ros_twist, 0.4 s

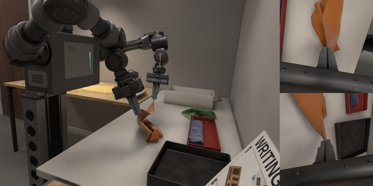R 508 -125 933, 40 12 -91, 91 11 41, 2. L 495 131 938, -2 -31 -95, -100 -4 3, 2. Base. Camera 765 -765 1161, -36 91 -22, 93 38 5

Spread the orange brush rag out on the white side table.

right_twist: {linear: {x: 0.032, y: 0.001, z: 0.128}, angular: {x: 0.02, y: -0.04, z: -0.25}}
right_gripper: {position: 0.000}
left_twist: {linear: {x: 0.036, y: 0.012, z: 0.123}, angular: {x: -0.05, y: -0.42, z: -0.09}}
left_gripper: {position: 0.002}
cmd_vel: {linear: {x: 0.000, y: 0.000}, angular: {z: 0.000}}
